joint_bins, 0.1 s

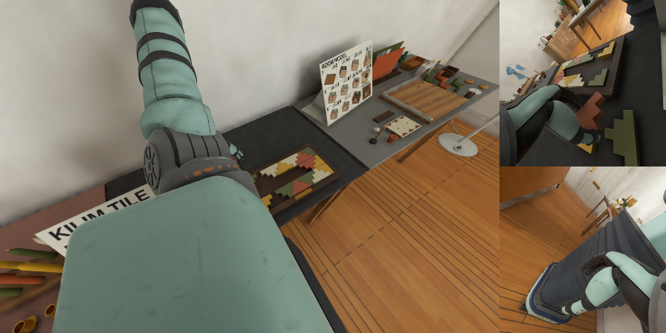R joints 51 64 -78 115 129 -95 -83, 253 -232 65, 0 0 -100, -98 22 0, 65, tips 13 1 105, 18 78 105, 3 78 105. L joints -35 116 -50 114 54 43 -12, 125 495 69, -1 0 -100, -86 52 1, 47, tips 13 -9 105, 17 -68 105, 4 -68 105. Torso joints 316. Base. Head 66 54. Camera 49 68 635, 19 54 -82, 91 -41 -5

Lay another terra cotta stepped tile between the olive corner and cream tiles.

128 128 128 128 128 128 128 204 128 128 128 128 128 128 128 128 128 130 126 138 129 104 118 142 101 128 128 128 128 128 128 128 128 128 128 128 128 128 128 128
